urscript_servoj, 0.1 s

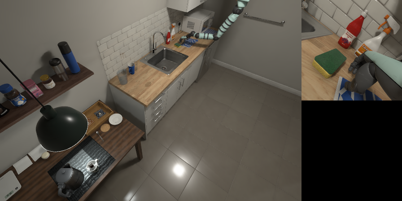R joints -20 15 78 21 -47 -2, 586 145 195, 17 0 -98, 98 0 17, 31, tips 15 24 125, 23 70 125, 5 70 125, -13 70 122, -33 71 109. Torso joints 533. Base. Camera -401 2166 1397, 40 -50 -77, -78 -62 -1
servoj([-0.3492, 0.2673, 1.3695, 0.3708, -0.8122, -0.0345])
rq_move(173)
set_thumb([0.015, 0.024, 0.125])
set_index([0.023, 0.070, 0.125])
set_middle([0.005, 0.070, 0.125])
set_ring([-0.013, 0.070, 0.122])
set_little([-0.033, 0.071, 0.109])
set_torso([0.533])
set_base([0.000, 0.000, 0.0000])

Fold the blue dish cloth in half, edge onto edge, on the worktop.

servoj([-0.3307, 0.2253, 1.4952, 0.4167, -0.9085, -0.0840])
rq_move(164)
set_thumb([0.015, 0.022, 0.124])
set_index([0.022, 0.071, 0.125])
set_middle([0.005, 0.072, 0.125])
set_ring([-0.013, 0.071, 0.122])
set_little([-0.034, 0.072, 0.109])
